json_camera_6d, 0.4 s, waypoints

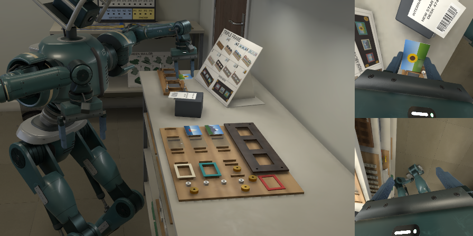R -278 63 1300, -3 92 39, -84 19 -50, 110. L 33 -192 1944, 5 93 35, -99 10 -10, 56. Base. Camera 1513, 3 -92 -39
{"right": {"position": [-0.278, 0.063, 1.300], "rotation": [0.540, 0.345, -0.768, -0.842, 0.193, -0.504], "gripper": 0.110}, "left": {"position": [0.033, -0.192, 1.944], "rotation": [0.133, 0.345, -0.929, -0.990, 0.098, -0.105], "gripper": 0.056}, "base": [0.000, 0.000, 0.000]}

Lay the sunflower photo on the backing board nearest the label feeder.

{"right": {"position": [-0.278, 0.063, 1.300], "rotation": [0.540, 0.344, -0.768, -0.842, 0.193, -0.505], "gripper": 0.110}, "left": {"position": [-0.004, -0.235, 2.069], "rotation": [0.132, 0.334, -0.933, -0.987, 0.126, -0.094], "gripper": 0.047}, "base": [0.000, 0.000, 0.000]}
